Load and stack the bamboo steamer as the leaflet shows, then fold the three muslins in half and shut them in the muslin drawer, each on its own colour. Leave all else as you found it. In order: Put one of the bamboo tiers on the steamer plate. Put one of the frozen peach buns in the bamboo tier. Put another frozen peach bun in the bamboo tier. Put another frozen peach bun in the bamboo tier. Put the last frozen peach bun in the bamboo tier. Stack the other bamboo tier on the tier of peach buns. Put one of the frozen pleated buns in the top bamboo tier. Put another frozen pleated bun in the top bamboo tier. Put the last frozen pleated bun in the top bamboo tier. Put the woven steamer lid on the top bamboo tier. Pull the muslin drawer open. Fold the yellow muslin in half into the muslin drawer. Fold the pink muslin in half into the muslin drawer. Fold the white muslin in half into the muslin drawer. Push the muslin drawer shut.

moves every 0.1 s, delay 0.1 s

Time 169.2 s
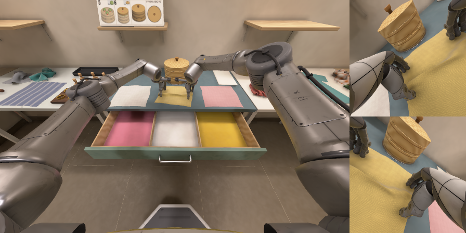C546 R525622421500600501516499599071t512507633i525595636m507595635r489595631e569536331 L479622429500600501489501401065t512490634i525408635m507409635r489408632e426562331 E500546

R500502499
L500504498
Rm500499500
hold
Rt500500501
Rt500501501
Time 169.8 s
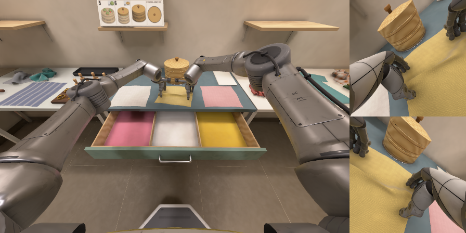C546 R525622422500600501516499599072t511507633i525595636m507595635r489595631e569536332 L479622430500600501489501401065t512489634i525408635m507408635r489408632e426562331 E500546

Li500505500m500504500r500504500
Rm499499500 Li501507501m500508501r500510500
Li504506502m501506503r499506502
Li503506501r499506502
Rt500501500i500499500m500499500r500498500 Li501506501m501506502r500506501
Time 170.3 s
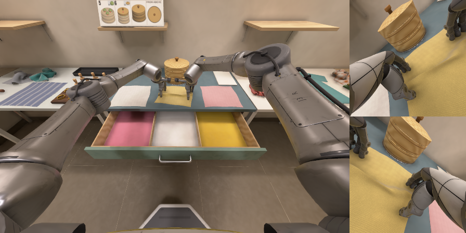C546 R525622422500600501515499599071t511507634i525595636m506595635r489595631e569537332 L479622430500600502489502401062t512490634i528415636m507410636r488415633e426562331 E500546

Rt500506500i500496500m500498500r500494500 Li500506501m501506502r500509500
Rt500507500m500497500 Li499506501m501507502r500509500
Rt500506500 Li499506500m500508501r500509500
Rt500505500r500498500 Li499507500m500509500r500509499
Rt500503500r500498500 L500506497t500501500i499507500m500509500r501509498
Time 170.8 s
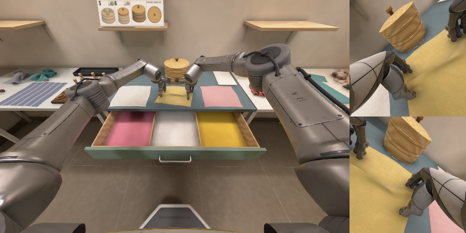C546 R525622422500600501515500599068t512508634i525591636m506594635r489589631e569537332 L479622430500600503489503401056t512490634i528425637m507411638r488429633e426562331 E500546

Li499507499r501509498
Rt500502500i500501500 L500506497i498509498
Li498509498m500509500
Rt500502500i500496500m500495500r500496500 Li499507499m500509500
Ri501491501m501492502r500493501 Lm500509500
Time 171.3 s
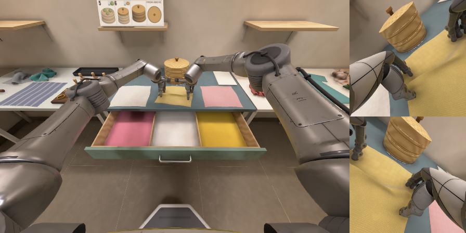C546 R525622422500600501515499599068t512508634i525591636m506593635r489588631e569537332 L479622430500600503489503401050t512491634i525438635m507412639r489439631e426562331 E500546

Ri504494502m502494503r499494502
Ri503494501m502494502r499494502 Lm500510500
Ri502494501m501494502r500493501
Ri500494501m500493502r500492500
Ri499494501m500492502r500491500
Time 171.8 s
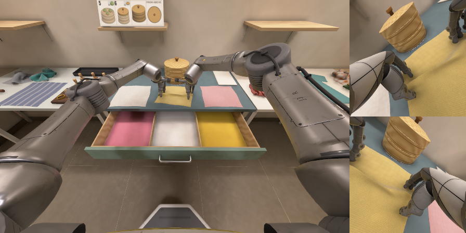C546 R525621423500600502516498599059t512510634i529580638m507589638r488575633e569536332 L479622431500600503489503401049t512491634i525440635m507412639r489439631e426562331 E500546

Ri498492500m500491501r500491499
Ri498490499m500490500r501491499 Lm500510499
Ri498489498m500489499r501491498
Ri498490498m500489499
Ri499492498m500489499r500497499
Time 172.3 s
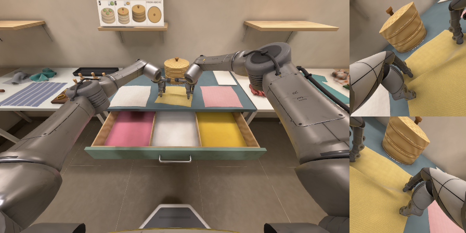C546 R525621423500600503516497599050t512510634i525565636m507588639r489562632e569536332 L479622431500600503489503401048t512491634i525440635m507413639r489439631e426562331 E500546

hold
hold
R499501497 L500503497
R499498499 L500499498
R500496505m500489499 L500498504
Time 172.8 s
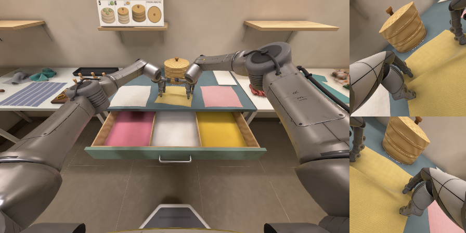C546 R525621422500600502516498599044t512510634i525560635m507580639r489561631e569536332 L479621430500600502489502401047t512491634i525440635m507415639r489439631e426561331 E500546

R502494510m500490499 L501496509m500510499
R503494512m500490499 L502496511m500509499
R502497509m499490498 L503497508m500509499
R501498505m499490497 L501498504m500509499
Rm499493498 Lm499509498
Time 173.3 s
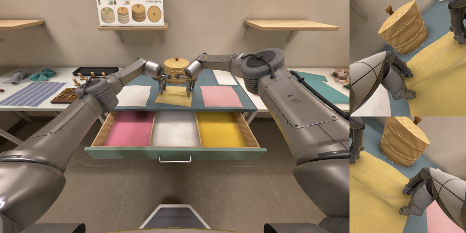C546 R526620427500600500516500599036t512510634i525560635m507564636r489561631e567540332 L480621435500600500489500401039t512491634i525440635m507431637r489439631e434560332 E500546

Rm500496499 Lm499509498
hold
hold
hold
L500499497
hold
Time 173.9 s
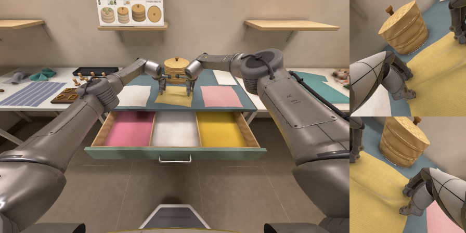C546 R526619428500600501516499599034t512510634i525560635m507560635r489561631e567540332 L480621435500600501489501401035t512491634i525440635m506440635r489439631e434560332 E500546

L500498497
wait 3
Lt500501500i500499500m500498500r500499500
Lt499506501
Lt499505502
Lt499505501
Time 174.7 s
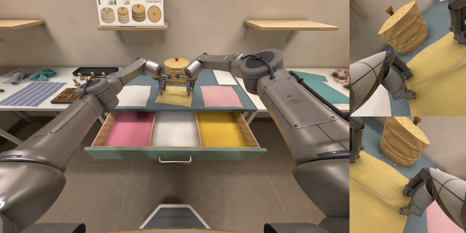C546 R526619428500600501516499599034t512510634i525560635m507560635r489561631e567540332 L480621435500600501489501401040t511495635i525439635m506439635r489438631e434560332 E500546

Lt499507500
Lt498510499
Lt498510498
Lt499507498
hold
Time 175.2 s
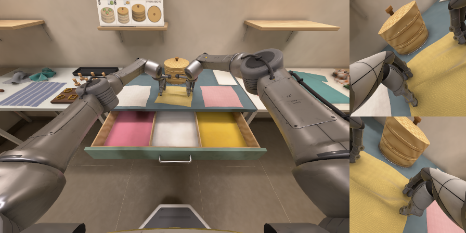C546 R526619428500600501516499599034t512510634i525560635m507560635r489561631e567540332 L480621435500600501489501401053t509508634i525439635m506438635r489438631e434560332 E500546

hold
hold
Rt500501500i500501500m500501500r500501500
Rt499491500
Rt499493501
Rt499494501
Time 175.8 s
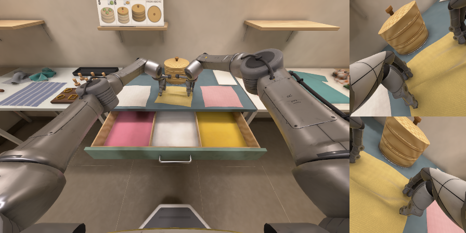C546 R526619428500600501516499599036t512508634i525561635m507561635r489562631e567540332 L480621435500600501489501401055t509510633i525439635m506438635r489438631e434560332 E500546

Rt499495500
Rt499492499
Rt499491499
Rt499492499
Rt499495499
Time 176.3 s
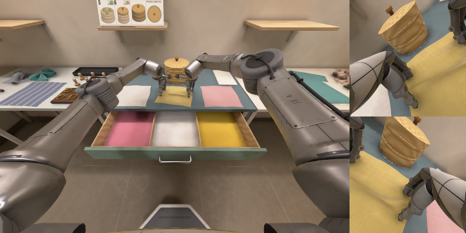C546 R526620428500600501516499599051t509494634i525561635m507561635r489562631e567540332 L480621435500600501489501401055t509510633i525439635m506438635r489438631e434560332 E500546

hold
hold
R500500498 L500500497
R500502498501500500500 L500501497
R500504497 L500503496501500500500
R500505497502500499500 L501504495
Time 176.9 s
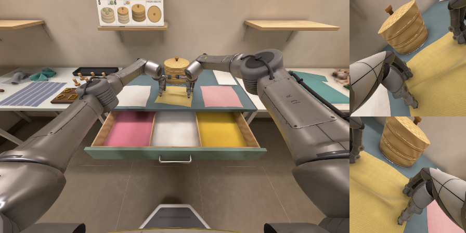C546 R526620428500600501516499599055t509490633i525561635m507561635r489562631e567540332 L480621435500600501489501401055t509510633i525439635m506438635r489438631e434561332 E500546

R500505498 L501504495502500500500
R500503498 L500502497
hold
hold
hold
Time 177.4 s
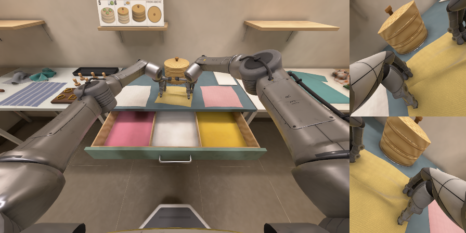C546 R526622428501600503516497599055t509490633i525561635m507561635r489562631e566540332 L480622434500600503489503401055t509510633i525439635m506438635r489438631e432562332 E500546

Lt502489501
Lt502485502
Lt502484501
Lt503483501
Lt504476499
Lt505469498
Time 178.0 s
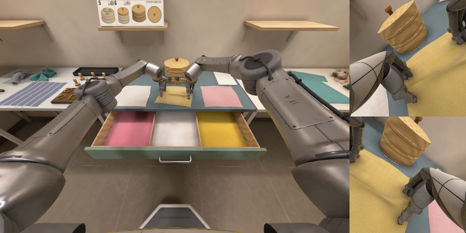C546 R526622428501600503516497599055t509490633i525562635m507561635r489562631e566541333 L480622434500600502489502401043t511497634i525439635m506438635r489438631e432562332 E500546

R500501499 Lt506468496
Lt505473495
Lt502489498
Lt498511503
Lt497517504
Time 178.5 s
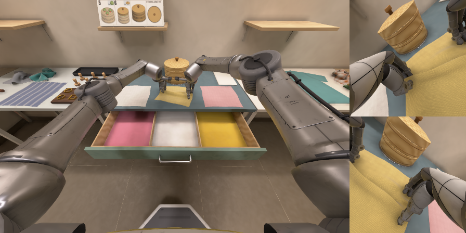C546 R526622428501600503516497599055t509490633i525561635m507561635r489562631e566541332 L480622434500600503489503401007t517462630i525440635m506439635r489438631e432562332 E500546

Lt497517503
Rt501506500 Lt497516501
Rt501510501 Lt497520500
Rt504524503 Lt497518500
Rt504528502 Lt498515499
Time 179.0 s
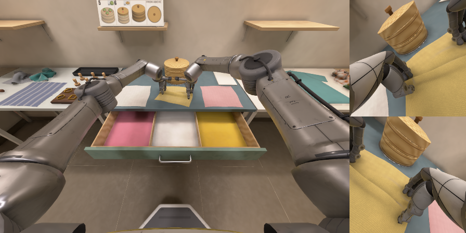C546 R526622428501600503516497599049t510496634i525561635m507561635r489562631e566540332 L480622434500600503489503401026t514481633i525439635m506438635r489438631e432562332 E500546

Rt505529501 Lt498515500
R501502500501500500500t504526499 Lt498515500
Rt503519499 Lt499507501
Lt501494501
Lt501491501
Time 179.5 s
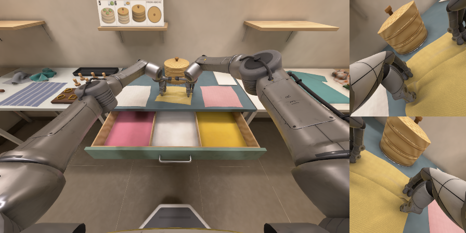C546 R526622428500600502516498599028t513517635i525561635m507561635r489562631e566541333 L480622435500600503489503401039t511493633i525439635m506438635r489438631e433562332 E500546

Lt502485501
Lt503480500
Lt504476498
Lt504476497
Lt503485497
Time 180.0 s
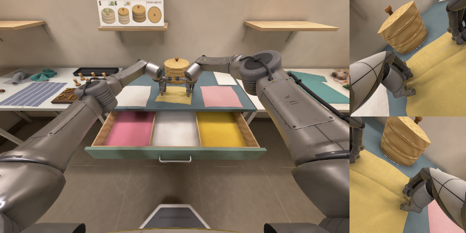C546 R526622428500600502516498599025t513520635i525561635m507561635r489562631e567541333 L480622434500600502489502401025t514480635i525439635m506438635r489438631e433562332 E500546

Rt503515497 Lt500502500
Rt502513498 Lt498514501
Rt501508499 Lt497516502
Rt501506499 Lt497520501
Rt501509499 Lt497519500
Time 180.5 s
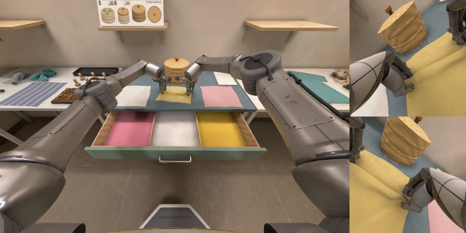C546 R526622428500600502516498599020t514525635i525561635m507561635r489562631e566541333 L480622435500600503489503401019t515474633i525440635m506439635r489438631e432562332 E500546

Rt502512498 Lt497517500
Rt503515498 Lt498513499
Rt503516498 Lt498513500
Rt501506499 Lt498514500
Rt500498500 Lt499508501
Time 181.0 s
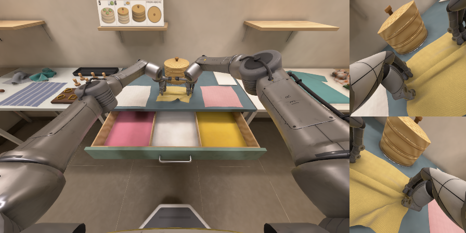C546 R526622428500600503516497599011t516534634i525561635m507561635r489562631e567541333 L480622434500600503489503401034t512489633i525439635m506438635r489438631e433562332 E500546

Rt499495500 Lt499503501
R500501499 Lt499503501
hold
R500501498
hold
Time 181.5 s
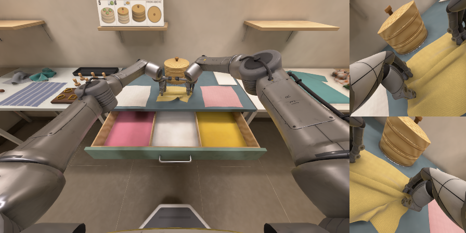C546 R526622428500600503516497599012t516533633i525561635m507561635r489562631e566540332 L480622434500600502489502401035t512490634i525439635m506438635r489438631e433561332 E500546

Lt501492501
Lt502484501
Lt505473498
Lt506469494
hold
Rt499496501
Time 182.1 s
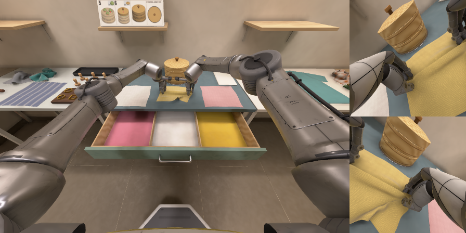C546 R526622428501600503516497599013t516532633i525561635m507561635r489562631e567540332 L480622434500600502489502401005t517461631i525440635m506439635r489438631e432562332 E500546

Rt499493502 Lt501495499
hold
Rt499494501
Rt499492501
Rt499494501
Rt499496501
hold
Rt501507501
Rt504521495
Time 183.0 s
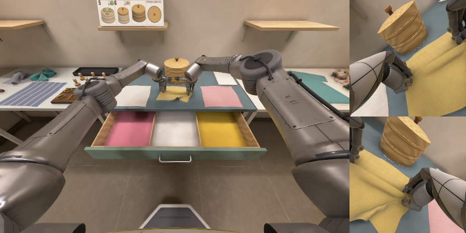C546 R526622428500600503516497599013t516532634i525561635m507561635r489562631e567540332 L480622434500600503489503401000t518456630i525441635m506439635r489438631e432562332 E500546

Rt506529488
Rt505525488
hold
hold
hold
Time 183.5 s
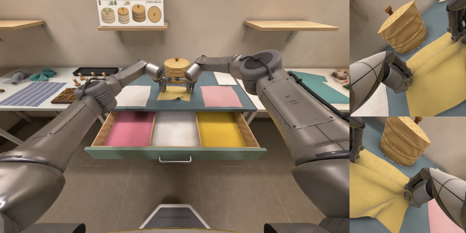C546 R526622428501600503516497599000t519552628i526565636m507563636r489562631e567540333 L480622434500600503489503401000t518456630i525441635m506439635r489438631e432562332 E500546

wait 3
R501500499 L500500498
R501498499 L500498498
R500495499 L500494498
R500492498 L499490497
R500487497500499500500 L499487496
R500485497 L500485496
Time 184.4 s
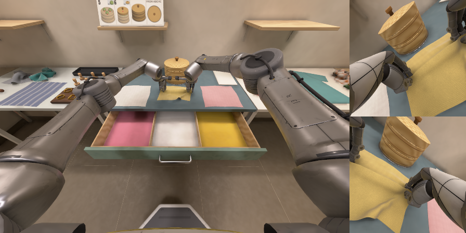C546 R526620427501600503515497599000t520555627i526566637m507563636r489562631e567538332 L480620433500600503489503401001t518456630i525439635m506438635r489438631e430560331 E500546

R500484499 L501485497
R500486499 L501486498
R501486498500499500500 L500487498
R501485497 L500486497
R500485497 L500485497
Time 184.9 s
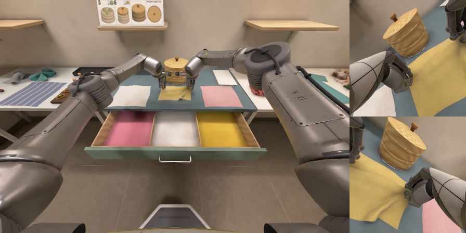C546 R526613427501600503514497599000t520555627i526567637m507563636r489562631e569534331 L480614433500600503489503401001t518456630i525439635m506438635r489438631e429556332 E500546

R499485498 L499486498
R499487498500499500500 L499487498
R500489498 L500489498
R500492498 L501492498
R500495498 L501495498
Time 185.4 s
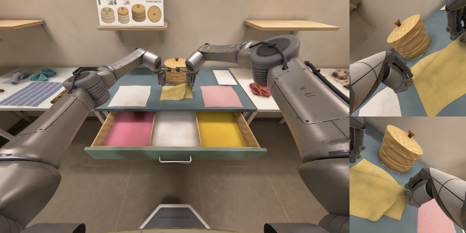C546 R526607427501600503513497599000t520555626i526567637m507563636r489562631e570531331 L480608433500600503489503401001t518456630i525439635m506438635r489438631e428554332 E500546

R500497498
L500498498
hold
hold
L501502500
R500500499500499500500 L503507502500499500500
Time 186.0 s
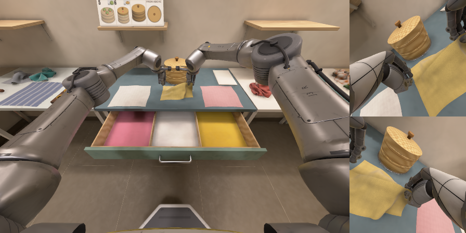C546 R526606427500600503513497599000t520555626i526567637m507563636r489562631e570531331 L480607433500600503489503401001t518456630i525439635m506438635r489438631e428553332 E500546

R500502499 L506514504
R500503499500498500500 L508519507500498500500
R501504499500497500500 L509522507
R501505498500497501500 L509522504501497500500
R501506497501498501500 L505518501
